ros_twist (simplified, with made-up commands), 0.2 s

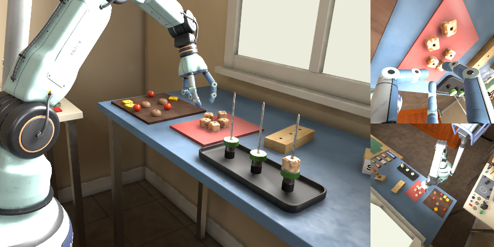R 448 261 87, 19 -34 -92, 45 -80 39, 37, tips 0 -16 133, 27 16 147, -28 16 147. Base. Camera 108 -740 405, 26 90 -35, 96 -27 3

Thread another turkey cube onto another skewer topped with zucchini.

twist: {linear: {x: 0.007, y: -0.013, z: -0.050}, angular: {x: 0.00, y: 0.00, z: 0.08}}
gripper: {position: 0.037}
thumb: {thumb_x: 0.000, thumb_y: 0.000, thumb_z: 0.000}
index: {index_x: 0.000, index_y: 0.000, index_z: 0.000}
middle: {middle_x: 0.000, middle_y: 0.000, middle_z: 0.000}
cmd_vel: {linear: {x: 0.000, y: 0.000}, angular: {z: 0.00}}
